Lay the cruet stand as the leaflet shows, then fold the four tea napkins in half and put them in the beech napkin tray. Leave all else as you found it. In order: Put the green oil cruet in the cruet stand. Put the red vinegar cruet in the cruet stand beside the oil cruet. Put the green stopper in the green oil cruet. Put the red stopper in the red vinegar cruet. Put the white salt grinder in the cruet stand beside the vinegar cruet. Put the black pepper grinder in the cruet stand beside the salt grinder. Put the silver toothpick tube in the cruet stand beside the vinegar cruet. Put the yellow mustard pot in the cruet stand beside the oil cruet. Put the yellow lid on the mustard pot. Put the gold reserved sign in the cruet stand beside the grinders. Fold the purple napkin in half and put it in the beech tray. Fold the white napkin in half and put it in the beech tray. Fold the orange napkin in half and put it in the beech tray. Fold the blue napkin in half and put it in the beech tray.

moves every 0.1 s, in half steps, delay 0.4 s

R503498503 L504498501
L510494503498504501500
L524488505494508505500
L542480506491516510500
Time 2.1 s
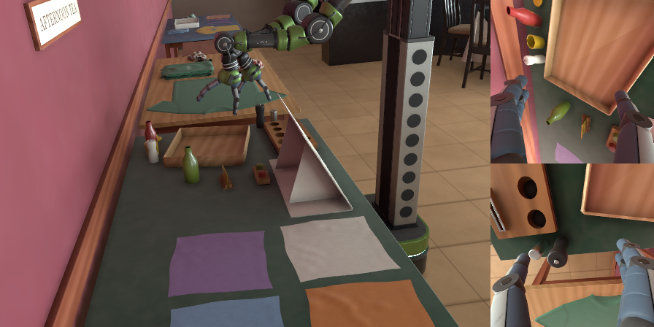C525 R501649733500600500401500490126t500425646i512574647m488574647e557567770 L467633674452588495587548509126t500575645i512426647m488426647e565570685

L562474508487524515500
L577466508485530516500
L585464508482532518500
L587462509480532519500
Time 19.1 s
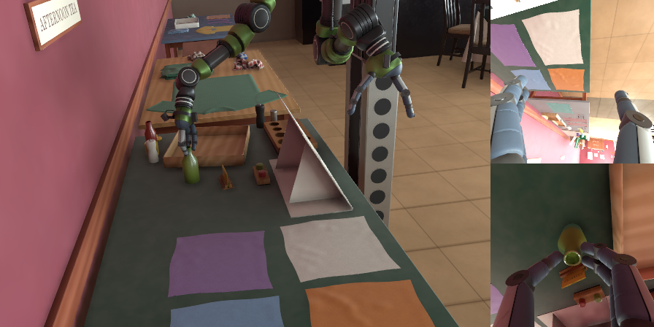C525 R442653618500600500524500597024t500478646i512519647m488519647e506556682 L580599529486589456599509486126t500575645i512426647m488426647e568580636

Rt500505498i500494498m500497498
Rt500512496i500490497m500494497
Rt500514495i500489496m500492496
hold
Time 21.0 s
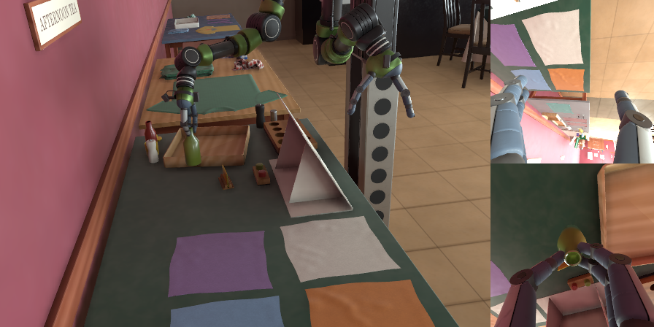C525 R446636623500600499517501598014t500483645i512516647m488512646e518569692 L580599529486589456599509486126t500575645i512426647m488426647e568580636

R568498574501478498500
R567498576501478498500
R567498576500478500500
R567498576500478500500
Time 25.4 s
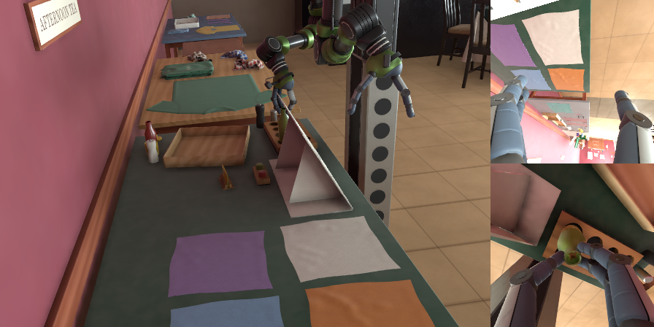C525 R530642671500600500435500576015t500483645i512516647m488512646e580577745 L581599530485589456599509486126t500575645i512426647m488426647e568580636

hold
R502502501i500483493m500490496
hold
hold
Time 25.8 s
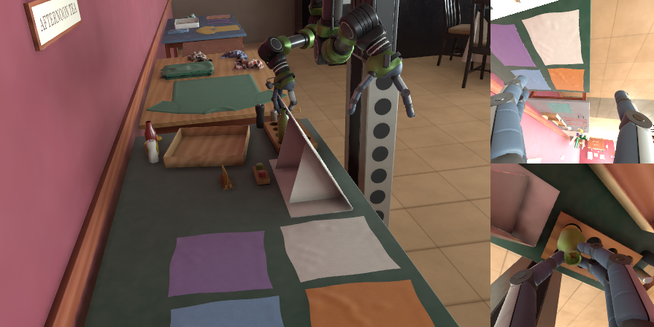C525 R531643672497600500435498576015t500483645i512516647m488512646e581577746 L581599530485589456599509486126t500575645i512426647m488426647e568580636

hold
hold
hold
hold
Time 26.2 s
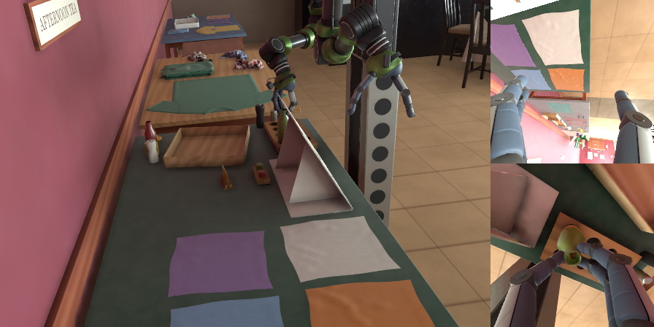C525 R531644672496600500435497576015t500482645i512516647m488512646e581577747 L581599530485589456599509486126t500575645i512426647m488426647e568580636

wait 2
R501500502
R501504502
R502506501
R500506500
R500506500
R500506500
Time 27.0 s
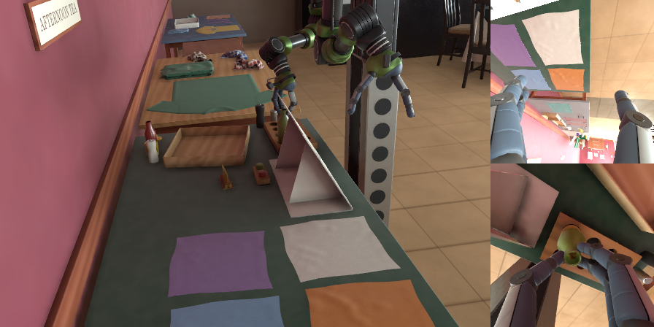C525 R531644672496600500435497576015t500482645i512516647m488512646e581577747 L581599530485589456599509486126t500575645i512426647m488426647e568580636

R500506500
R500508500
R502508501
R502508501
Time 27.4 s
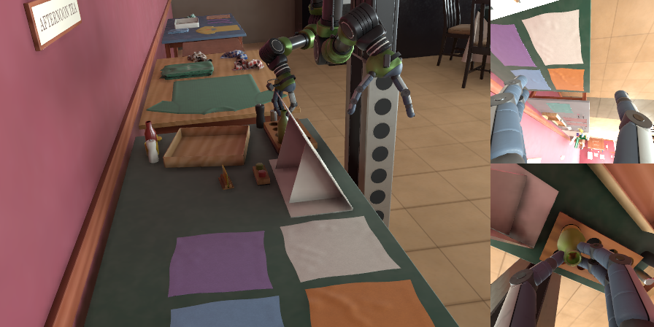C525 R531645672496600500435497576015t500482645i512516647m488512646e581577746 L581599530485589456599509486126t500575645i512426647m488426647e568580636

hold
hold
R500500500
hold
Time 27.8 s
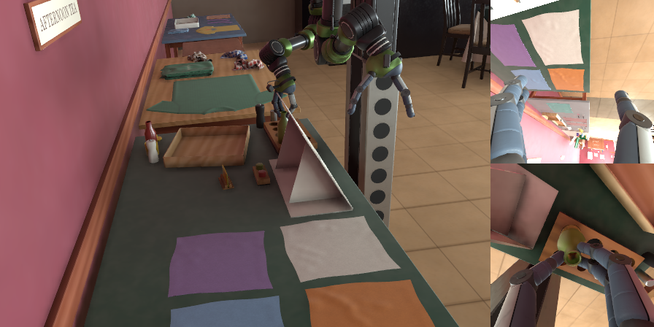C525 R531646672496600500435497576015t500482645i512516647m488512646e581577746 L581599530485589456599509486126t500575645i512426647m488426647e568580636

hold
R500504500
R500508500
R500512500
R500514500
R500512500
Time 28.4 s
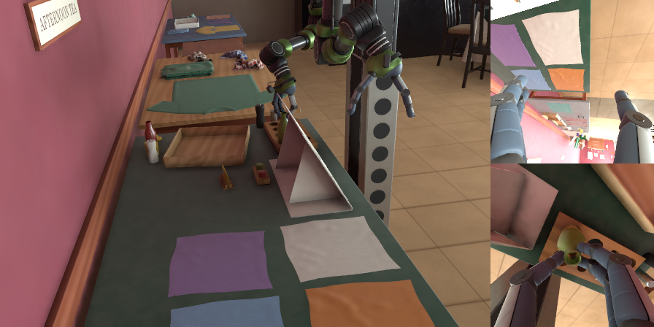C525 R531647672496600500435497576015t500482645i512516647m488512646e581577746 L581599530485589456599509486126t500575645i512426647m488426647e568580636

R500512500
R500508500
R500506500
hold
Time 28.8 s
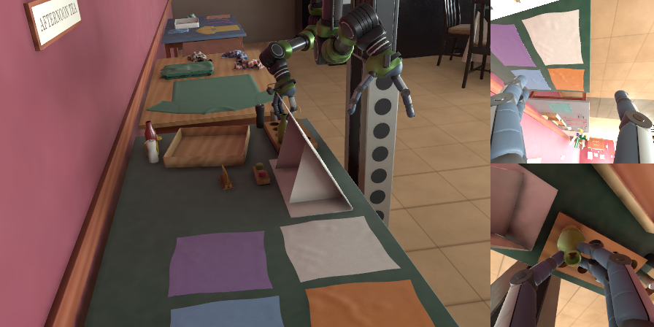C525 R531649672496600500435497576015t500482645i512516647m488512646e580577746 L581599530485589456599509486126t500575645i512426647m488426647e568580636

hold
R501504502t500511496i500487495m500492497
Rt500504499i500495499m500497499
Rt500499500i500501500m500501500
Rt500498500i500502500m500502500
Rt500497500i500503500m500503500
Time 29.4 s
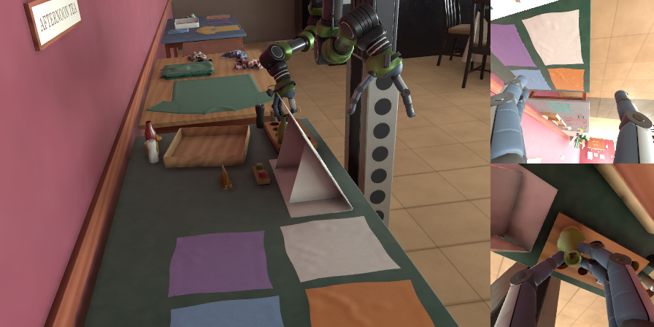C525 R531650672495600500435497576015t500482645i512516647m488512646e580577746 L581599530485589456599509486126t500575645i512426647m488426647e568580636

Rt500496500i500504500m500504500
R500500500t500487500i500513499m500515500
Rt500490500i500511499
Rt500494500i500508499
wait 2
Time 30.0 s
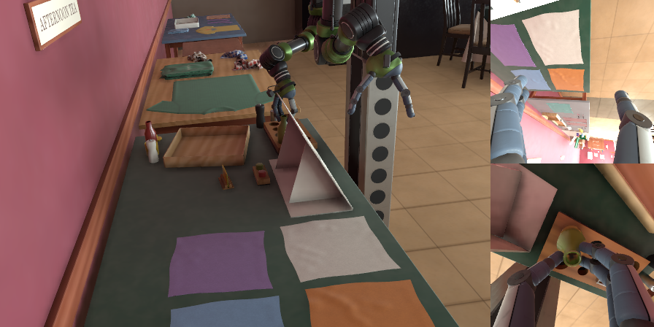C525 R531651672496600500435497576024t500478645i512520647m488516646e580577746 L581599530485589456599509486126t500575645i512426647m488426647e568580636

hold
R499480502
R499460502i500499500
R494436507500502500500
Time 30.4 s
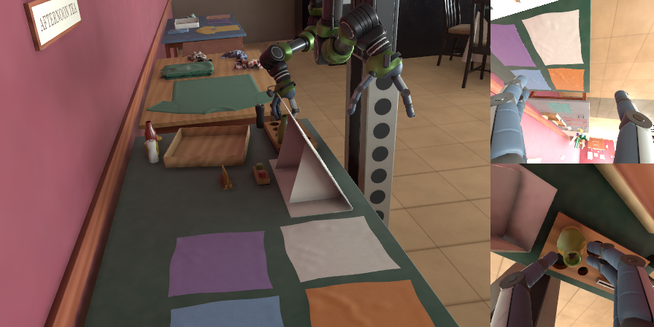C525 R531651672496600500435497576043t500469645i512530646m488529646e580577746 L581599530485589456599509486126t500575645i512426647m488426647e568580636

R485422510500506500500
R464428516500516500500
R441444522501524498500
R421464529499534498500
R407476531499538498500
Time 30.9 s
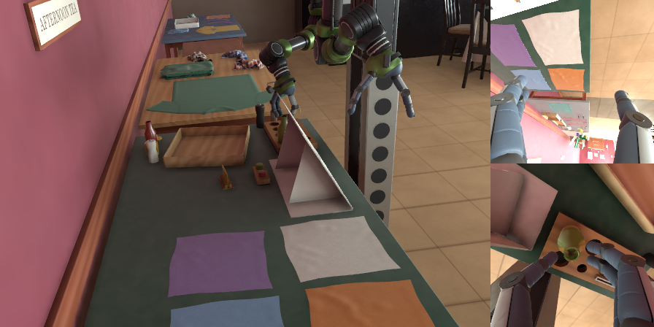C525 R530645672495600500435497576043t500469645i512529646m488529646e582577746 L581599530485589456599509486126t500575645i512426647m488426647e568580636

R401482533499540498500
R400484535501540496500
R398484535501540496500
R398484535501540498500
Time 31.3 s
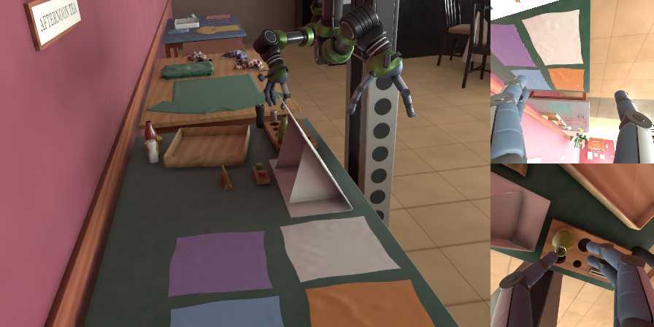C525 R523636675496600500443498582043t500469645i512529646m488529646e583577742 L581599530485589456599509486126t500575645i512426647m488426647e568580636

R396486534501540498500
R395488532500538500500
R392492528502536501500
R388496525502534501500
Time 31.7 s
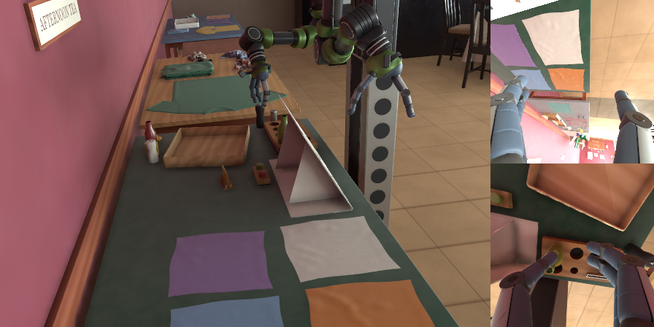C525 R507633680499600500463500593043t500469645i512529646m488529646e579580732 L581599530485589456599509486126t500575645i512426647m488426647e568580636

R385498522502532501500
R385498522502532501500
R385498522502532501500
R385498522501532502500
